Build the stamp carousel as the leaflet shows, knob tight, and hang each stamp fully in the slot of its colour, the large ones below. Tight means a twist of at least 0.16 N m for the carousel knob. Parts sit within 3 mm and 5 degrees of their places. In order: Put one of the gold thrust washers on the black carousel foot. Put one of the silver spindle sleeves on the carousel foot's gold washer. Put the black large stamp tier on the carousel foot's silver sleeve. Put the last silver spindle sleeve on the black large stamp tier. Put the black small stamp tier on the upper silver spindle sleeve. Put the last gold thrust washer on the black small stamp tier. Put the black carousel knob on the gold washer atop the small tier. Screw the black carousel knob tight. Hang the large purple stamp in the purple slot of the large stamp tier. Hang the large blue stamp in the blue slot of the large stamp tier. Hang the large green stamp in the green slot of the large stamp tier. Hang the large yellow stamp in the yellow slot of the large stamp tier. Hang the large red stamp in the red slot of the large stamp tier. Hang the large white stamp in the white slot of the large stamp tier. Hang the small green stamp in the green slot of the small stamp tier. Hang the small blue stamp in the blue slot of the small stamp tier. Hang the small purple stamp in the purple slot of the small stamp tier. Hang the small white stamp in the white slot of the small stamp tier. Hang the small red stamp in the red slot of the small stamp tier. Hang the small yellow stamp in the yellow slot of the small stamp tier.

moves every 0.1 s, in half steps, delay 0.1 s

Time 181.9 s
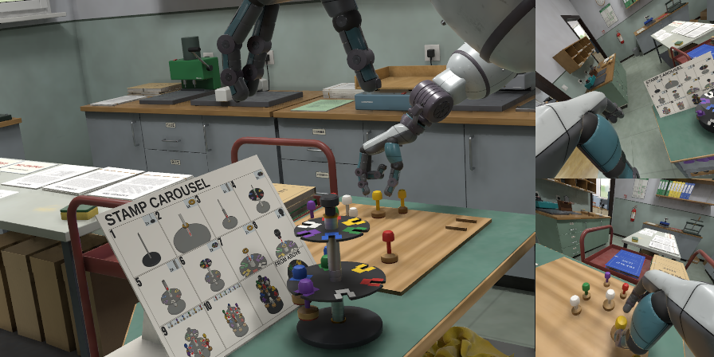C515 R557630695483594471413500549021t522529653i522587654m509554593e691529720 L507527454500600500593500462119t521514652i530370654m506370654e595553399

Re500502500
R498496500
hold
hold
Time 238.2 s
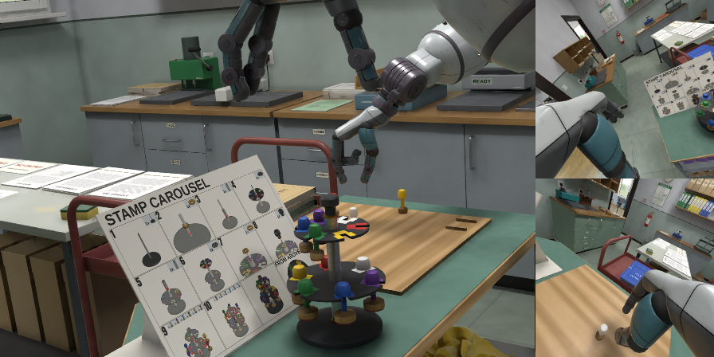C515 R541614676493599484407499538017t521532653i523584655m508555593e670526719 L507527454500600500593500462119t521514652i530370654m506370654e594554399

R490570469
R488568473
R491560479e472522494
R497544488
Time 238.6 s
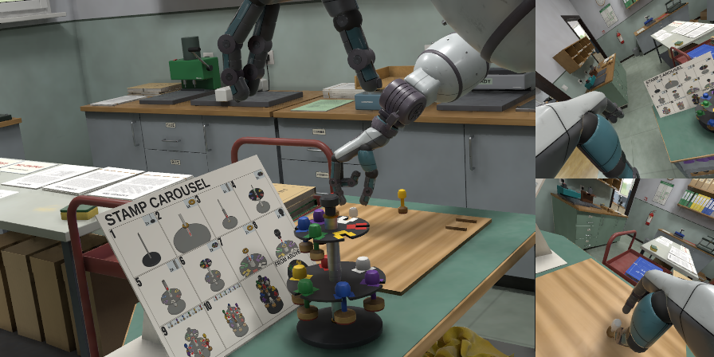C515 R539628671494599484407500537017t521532653i523584655m508555593e665532718 L507527454500600500593500462119t521514652i530370654m506370654e595554399

R500524494500500500500
hold
hold
hold
R498502500t500501500i500497500
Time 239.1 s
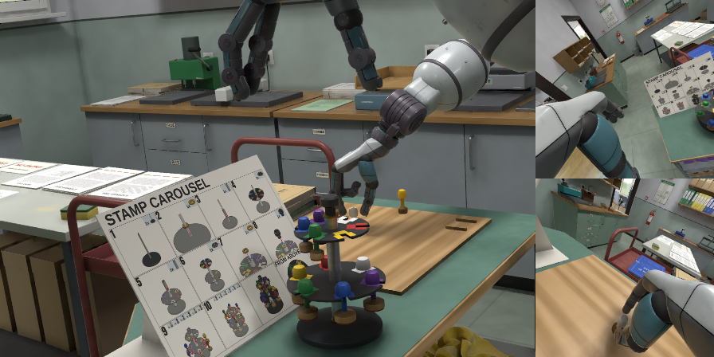C515 R539632670493599484407500537017t521532653i523584655m508555593e662534717 L507527454500600500593500462119t521514652i530370654m506370654e594554399

R498504502t500505500i501493500
R498504502t500508500
Rt500504500i501493500
Rt500504500i500495500
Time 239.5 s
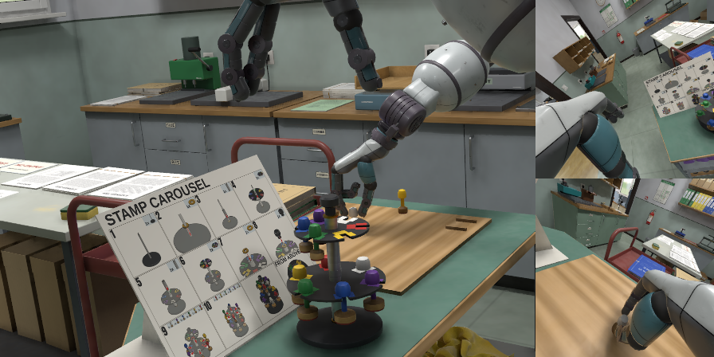C515 R538633670494599484407500537008t521538653i524578655m508555593e662534717 L507527454500600500593500462119t521514652i530370654m506370654e594554399

R500494500t500500499i500498499
R500472500t500504499i500496498m500500499
R500442498t501507498i501493498m500499496
R500412494e516462505
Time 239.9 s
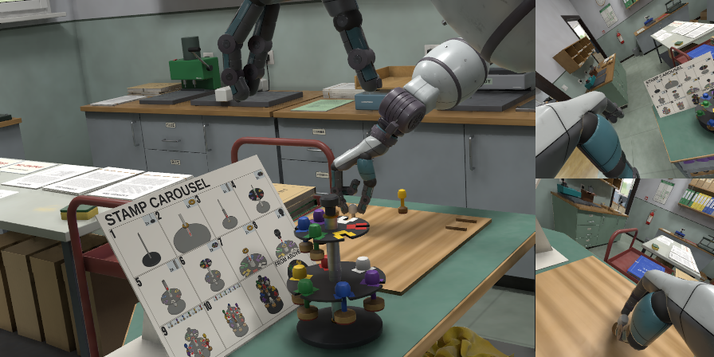C515 R538629670493599484407500538007t521538653i524576655m508555592e662534717 L507527454500600500593500462119t521514652i530370654m506370654e594554399

R501398480m500500496e510454503
R501400452500504500500m500500496e498462500
R502416420500508498500m500500496e474470494
R504442390500510498500m500500496e445480486
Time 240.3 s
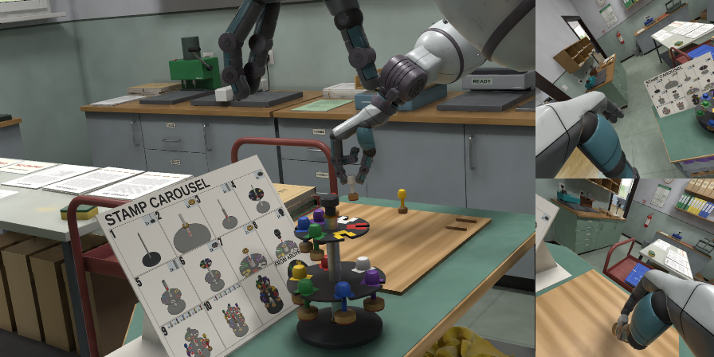C515 R539609663492598484408499539006t521538653i524575655m508554587e664526718 L507527454500600500593500462119t521514652i530370654m506370654e594553399

R503460374500512498500e423484479
R504474364500512498500m500500496e408492471
R504474362500512500500e400490465
R504476362500512500500m500500496e391490456
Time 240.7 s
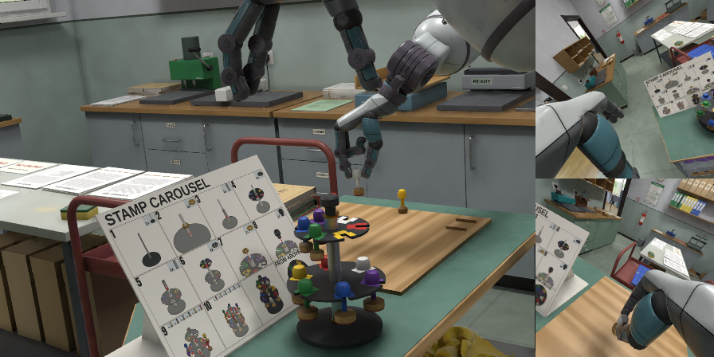C515 R539601638492598485412500547006t521538653i524575655m509555583e651523714 L507527454500600500593500462119t521514652i530370654m506370654e595553399

R506476364500514500500e385490448
R503476366500514498500m500501498e380490437
R504476364500512498500e379488425
R504476364500512498500e378488413
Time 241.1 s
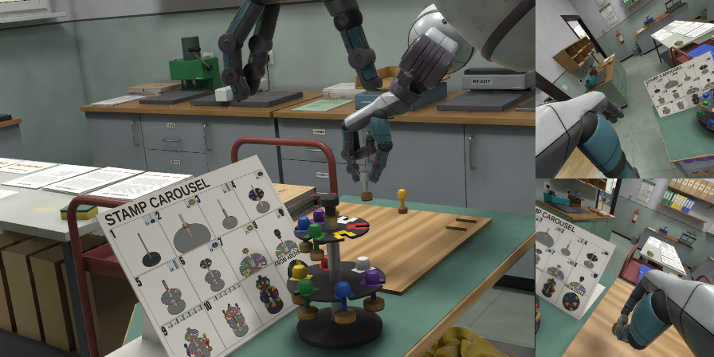C515 R540596611490598485417500555006t521538653i524575655m509555580e629521704 L507527454500600499593499462119t521514652i530370654m506370654e594553399

R502476364500512500500e379490401
R493488367500512500500e383498396
R479494374502510500500e391504390
R469506394e413508400
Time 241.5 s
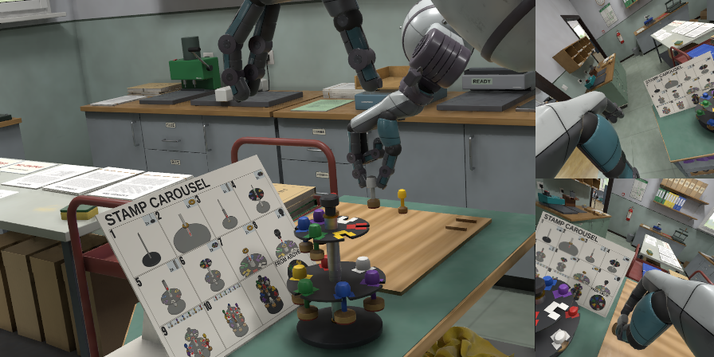C515 R540592584488598486422500562006t521538653i524575655m509555579e604519685 L507527454500600499593499462119t521514652i530370654m506370654e594553399

R464514411500502498500e434512415
R461518433e452514434
R463518449e463516449
R478512472e480510471
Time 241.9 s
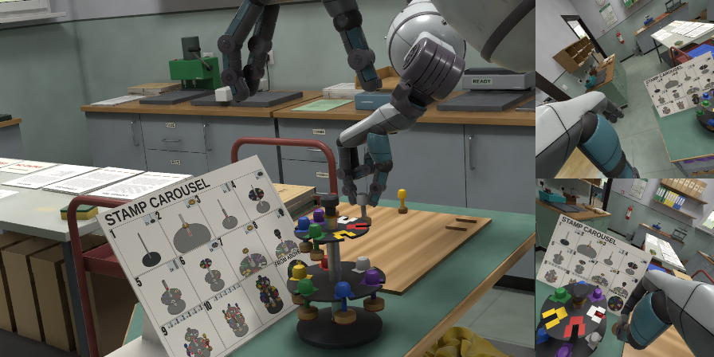C515 R532595567490599487423500564006t521538653i524575655m509555579e589522667 L507527454500600499593499462119t521514652i530370654m506370654e595553399

hold
R500498500
hold
hold
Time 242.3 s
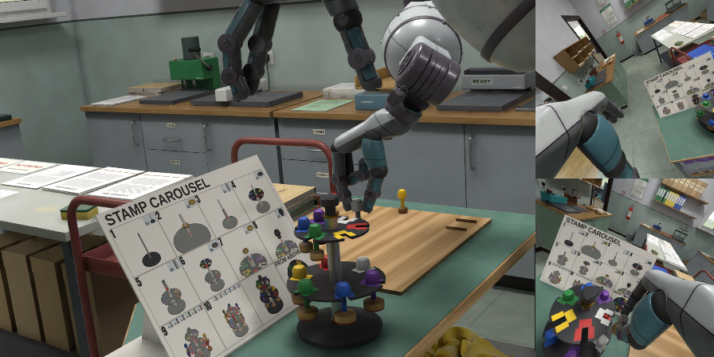C515 R530596564489599487423500564006t521538653i524575655m509555579e587523663 L507527454500600500593500462119t521514652i530370654m506370654e594553399

hold
R489498487
R478498476500498500500
R474498470
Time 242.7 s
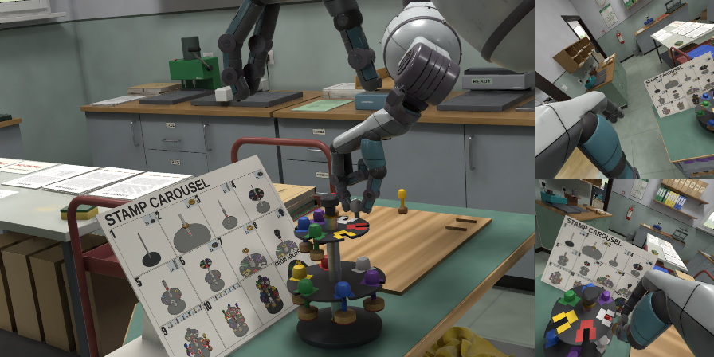C515 R529596563489599487423500563006t521538653i524575655m509555579e586523662 L507527454500600500593500462119t521514652i530370654m506370654e594554399

R476500472500496502500
R477498480500488502500
R480500493500478500500e505490510
R482498503500466500500e518486529
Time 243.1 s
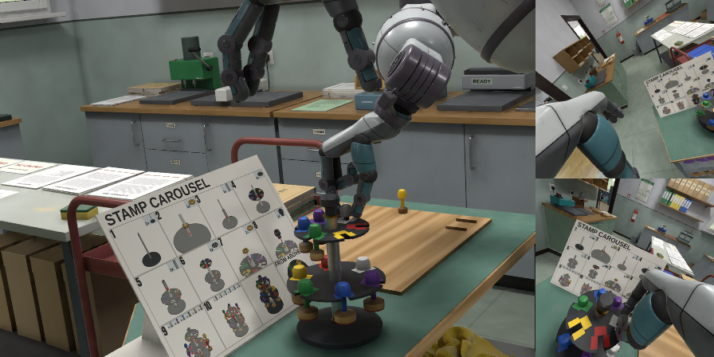C515 R524596558490599486419500559006t521538653i524575655m509555579e584524658 L507527454500600500593500462119t521514652i530370654m506370654e594554399

R481498509498458502500e527490544
R479498511498454502500e531494548
R481502509498452500500e529498546
R479500507498452500500e527498540
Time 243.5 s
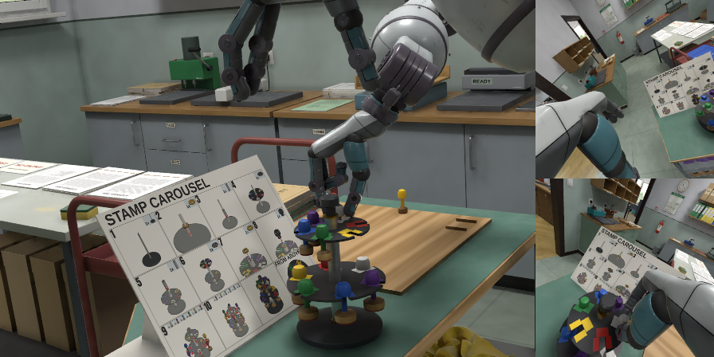C515 R520596559494599484406500533006t521538653i524575655m509555579e588521664 L507527454500600500593500462119t521514652i530370654m506370654e594554399

R479500507498454500500e526500536
R478498502498454502500e522498530
R478500502498452502500
R478500498498452500500
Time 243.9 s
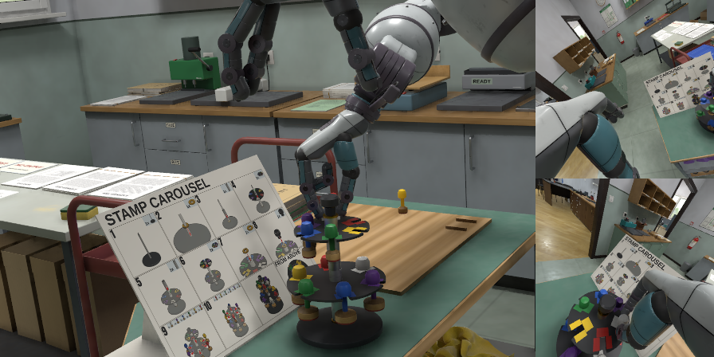C515 R516596559500599484400500501006t521538653i524575655m509555579e592521671 L507527454500600500593500462119t521514652i530370654m506370654e595554399

R480500499498454500500
R480502497498454500500e504494506
R480502495498458502500e500494500
R486500497498472502500
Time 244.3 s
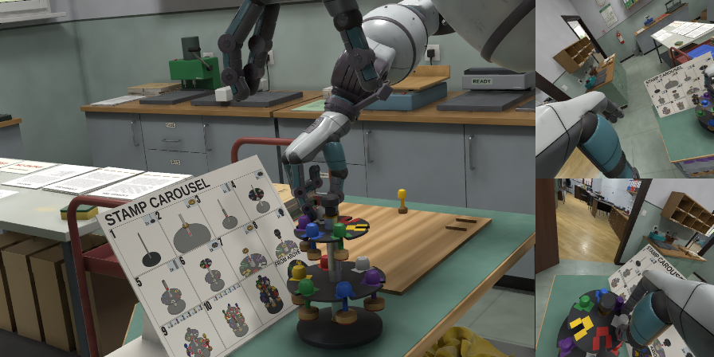C515 R513597559505599484405500469006t521538653i524575655m509555579e594520673 L507527454500600500593500462119t521514652i530370654m506370654e594554399

hold
hold
hold
R500502498t501505499i501495499m500500499
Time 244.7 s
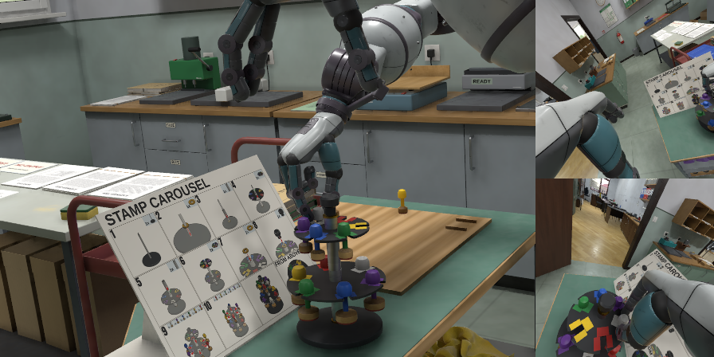C515 R512597559506599484408499461006t521538653i524575655m509555579e594520673 L507527454500600500593500462119t521514652i530370654m506370654e595554399

R502504496t500502500i500498500m500500499
R502504496500500498500t500499500i500501500m500500501
Rm500500501
R500500500t500499500
